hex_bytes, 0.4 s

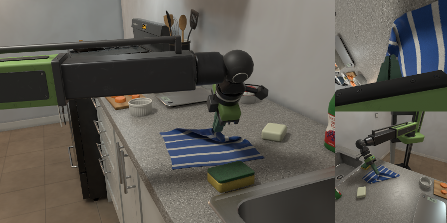R 126 372 903, -8 80 60, 11 60 -79, 2. Camera 435, -2 33 94, 100 5 0

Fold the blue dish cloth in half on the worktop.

A55AA466A776801800F52
